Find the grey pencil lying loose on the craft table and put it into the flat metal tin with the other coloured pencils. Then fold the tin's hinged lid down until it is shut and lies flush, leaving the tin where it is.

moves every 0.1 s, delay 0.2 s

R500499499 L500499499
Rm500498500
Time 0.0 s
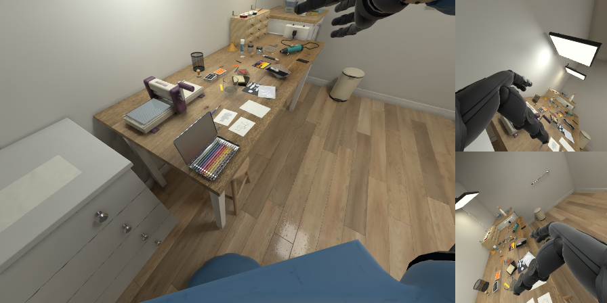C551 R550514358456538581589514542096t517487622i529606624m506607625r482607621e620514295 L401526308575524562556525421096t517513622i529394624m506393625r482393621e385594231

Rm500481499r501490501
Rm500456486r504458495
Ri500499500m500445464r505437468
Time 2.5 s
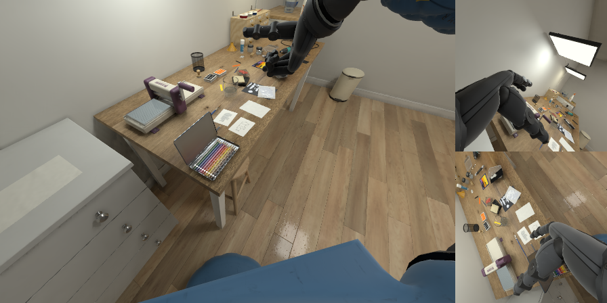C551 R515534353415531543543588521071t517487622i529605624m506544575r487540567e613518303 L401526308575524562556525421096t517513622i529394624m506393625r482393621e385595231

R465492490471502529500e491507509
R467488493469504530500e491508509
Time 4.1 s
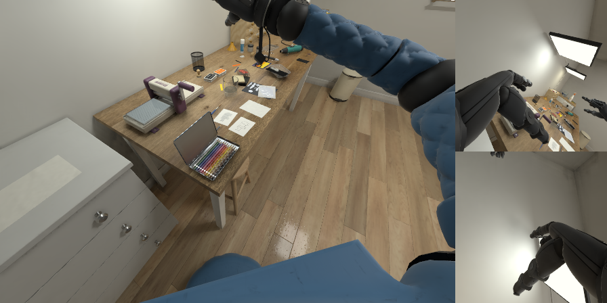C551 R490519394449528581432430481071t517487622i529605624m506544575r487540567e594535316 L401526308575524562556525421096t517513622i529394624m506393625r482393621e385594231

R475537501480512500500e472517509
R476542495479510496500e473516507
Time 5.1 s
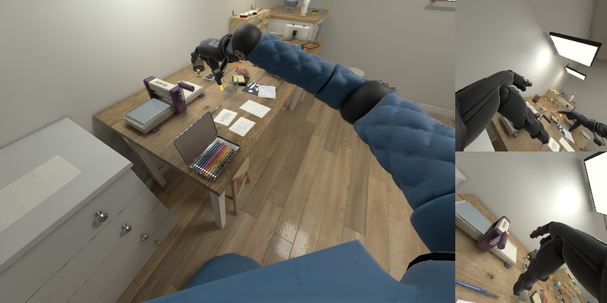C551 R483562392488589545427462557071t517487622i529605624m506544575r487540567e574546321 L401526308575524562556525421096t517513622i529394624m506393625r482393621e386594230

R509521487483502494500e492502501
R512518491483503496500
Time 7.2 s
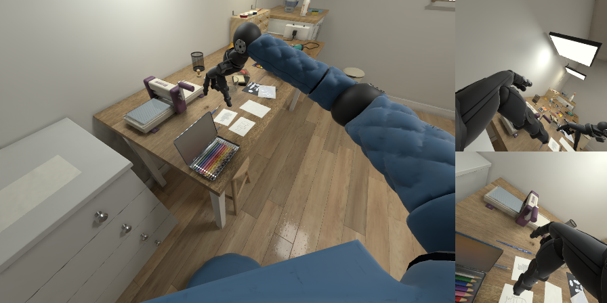C551 R491577381500600500429500571071t517487622i529605624m506544575r487540567e571547322 L401526308575524562556525421096t517513622i529394624m506393625r482393621e385594231

R501510498499500500500t500512501
R501511497t500511499i499490492
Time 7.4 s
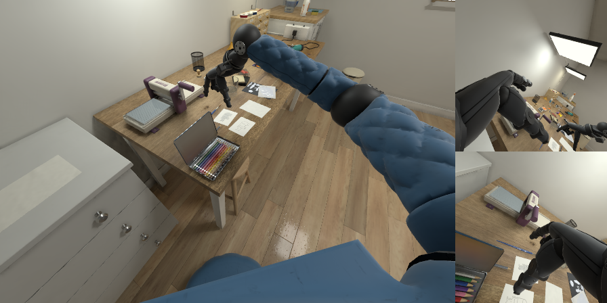C551 R491579381500600500429500570060t517492623i528594625m506544575r487540567e571548322 L401526308575524562556525421096t517513622i529394624m506393625r482393621e385594231

R500512497t500510494i500490486
R500512498500500501500t500512487i499490486
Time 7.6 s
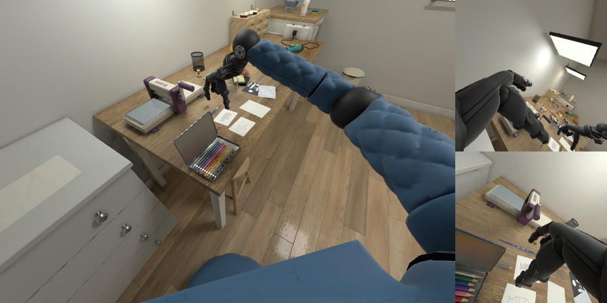C551 R491582380500600499429501570048t517500624i527586623m506544575r487540567e572550321 L401526308575524562556525421096t517513622i529394624m506393625r482393621e385594231

R501511498t500512486i499490492
R501511497t500510489i499490497
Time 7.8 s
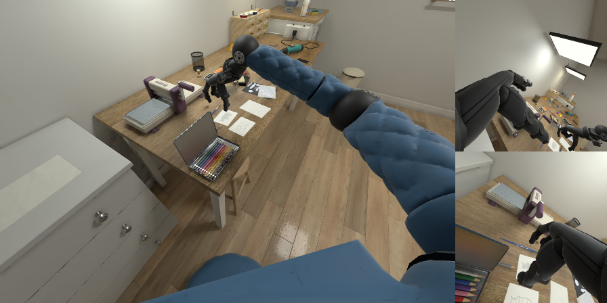C551 R491585380500600499429500570036t517508618i527578612m506544575r487540567e572551321 L401526308575524562556525421096t517513622i529394624m506393625r482393621e385594231

R500512497t500510495i499489500
R500512498499501500500t500510498i499495499
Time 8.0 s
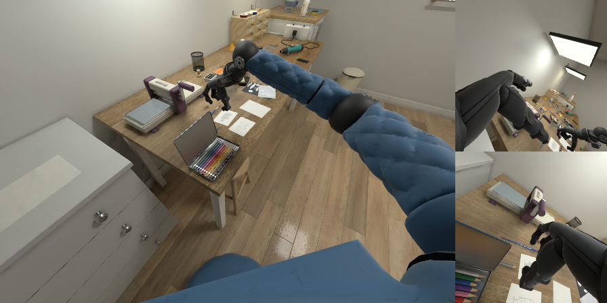C551 R491588380499600499429500570026t517515609i526573609m506544575r487540567e572553321 L401526308575524562556525421096t517513622i529394624m506393625r482393621e385594231

R500512498t500509500i500498500
R500512497t501503499i500496498m500500499r500501499
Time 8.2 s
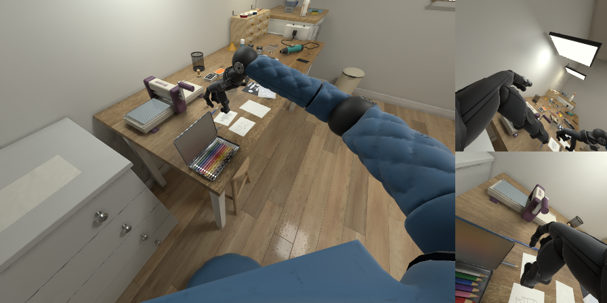C551 R491591380499600498429501571018t517521608i526567609m506544575r487540567e572554320 L401526308575524562556525421096t517513622i529394624m506393625r482393621e385594231

R501511497500500501500t500496500i500498500m500500501r500501500
R501511498t500501500i500498500m500500501
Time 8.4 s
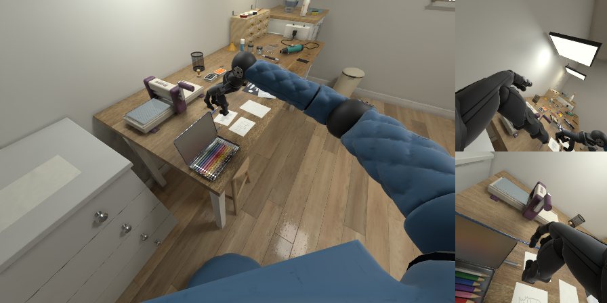C551 R490594379500600498430501571013t517526608i526566609m506544575r487540567e572556320 L401526308575524562556525421096t517513622i529394624m506393625r482393621e385594231

R500512498i500500501
R500512498t500504500
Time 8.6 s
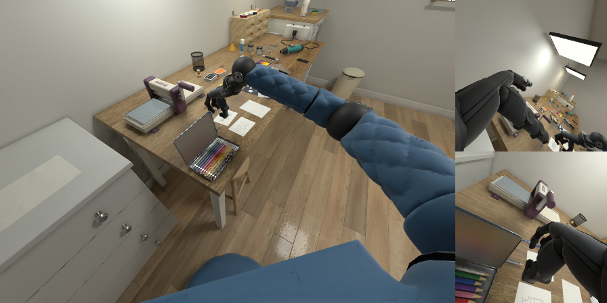C551 R490597379499600498430501571015t517523608i526565608m506544575r487541567e573558320 L401526308575524562556525421096t517513622i529394624m506393625r482393621e385594231

R500511497t500503499i500496499m500500499
R500511497499500501500t501509496i499490495m500500497r500500497
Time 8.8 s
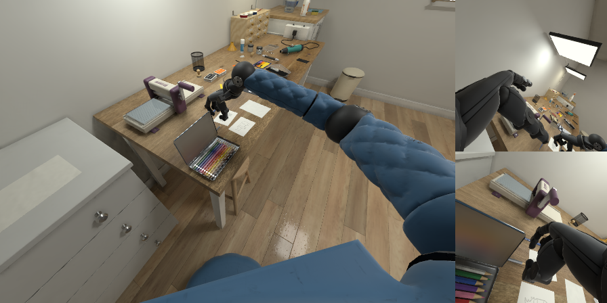C551 R490600379499600498430501571011t518526608i526565609m506544575r487541567e572559319 L401526308575524562556525421096t517513622i529394624m506393625r482393621e385594231

R500510498t500501500i500499500m500500499r500499500e498502499
R501508498i500504502m500500501
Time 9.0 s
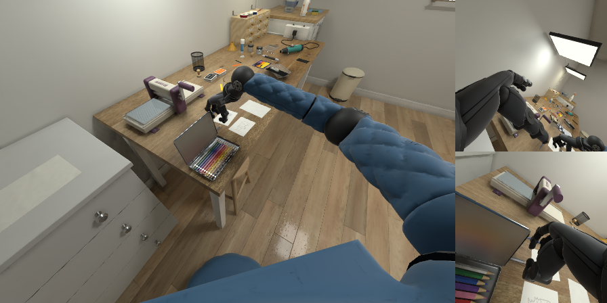C551 R490602378498600497430501571007t518529607i525560607m506544574r487541566e572561319 L401526308575524562556525421096t517513622i529394624m506393625r482393621e385594231

hold
R501500499
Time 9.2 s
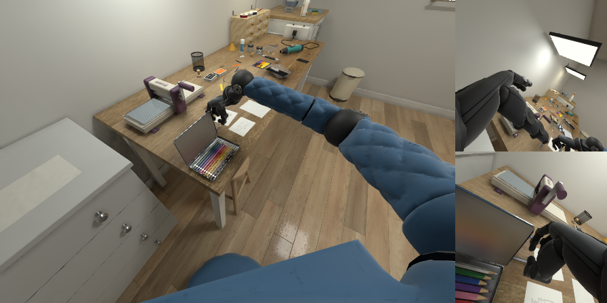C551 R490605378498600497430501571006t518530607i525561608m506544574r487540566e573561319 L401526308575524562556525421096t517513622i529394624m506393625r482393621e386594231

hold
hold
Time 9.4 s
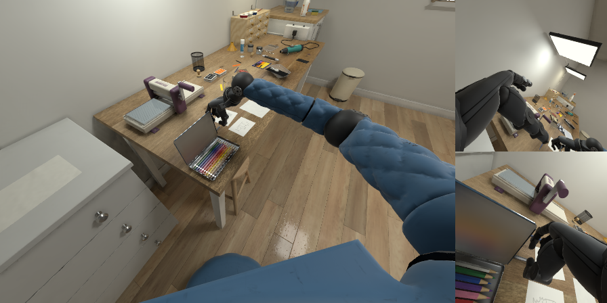C551 R490605378498600497430501571009t517528607i526564609m506544575r487540567e573561319 L401526308575524562556525421096t517513622i529394624m506393625r482393621e386594231

R499503496
R497509493
R496514492
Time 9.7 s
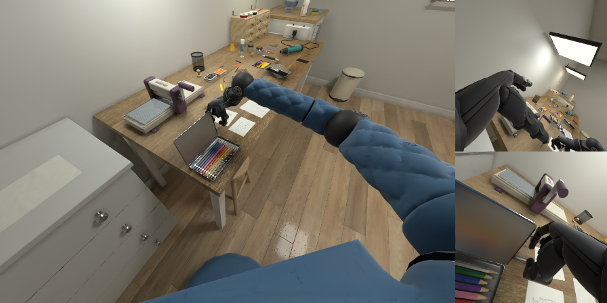C551 R490605378498600497430501571010t517528607i526564609m506544575r487540567e573561318 L401526308575524562556525421096t517513622i529394624m506393625r482393621e386594231

R496516493
R498515495
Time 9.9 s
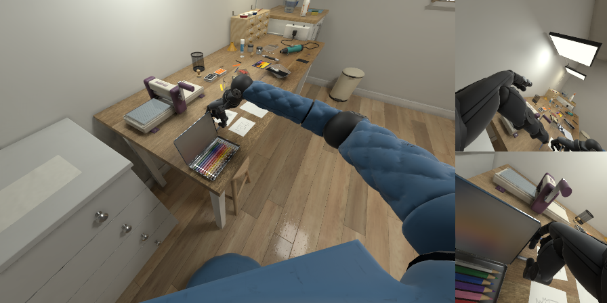C551 R489608376498600497430501571010t517528607i526564609m506544575r487540567e572563318 L401526308575524562556525421096t517513622i529394624m506393625r482393621e386594231

R500512498
R501508499
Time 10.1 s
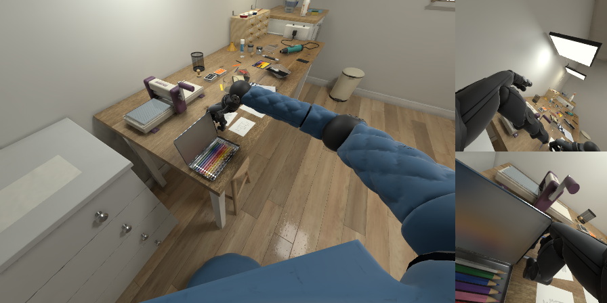C551 R488612375498600497430501571010t517528607i526564609m506544575r487540567e572565317 L401526308575524562556525421096t517513622i529394624m506393625r482393621e386594231

R501507498
hold
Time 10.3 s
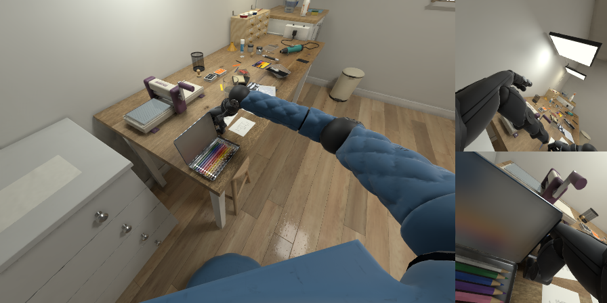C551 R488615375498600497430501571010t517528607i526564609m506544575r487540567e572566317 L401526308575524562556525421096t517513622i529394624m506393625r482393621e386594231

hold
Rt500503500i500497500
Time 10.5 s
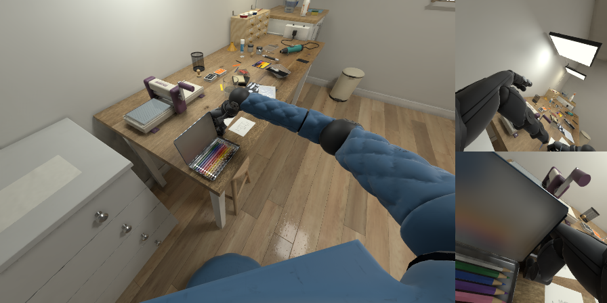C551 R488616375498600497430500571009t517528607i526564609m506544575r487540567e572567317 L401526308575524562556525421096t517513622i529394624m506393625r482393621e386594231

Rt500505500i500495500
hold
Ri500496500
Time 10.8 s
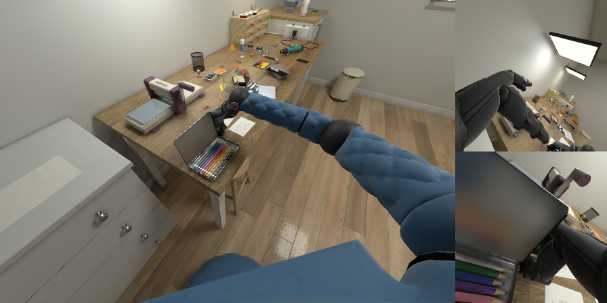C551 R488616375498600497430500571008t517529607i525563609m506544575r487540567e572567317 L401526308575524562556525421096t517513622i529394624m506393625r482393621e386595231

Ri500496500
Ri500496501
